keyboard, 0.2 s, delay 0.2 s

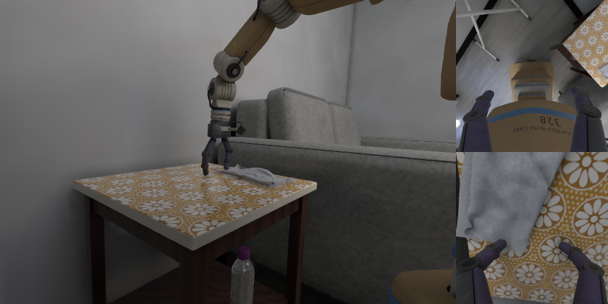R -29 135 745, -4 100 3, -54 1 -84, 90, tips 0 -52 146, 0 54 146. L 92 -268 116, 0 100 0, -9 0 100, 126, tips 0 75 146, 0 -74 147. Camera 650, 0 11 99, 100 -3 0

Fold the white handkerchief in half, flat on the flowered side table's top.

R> d1 w2 x17 index 0 -1 1
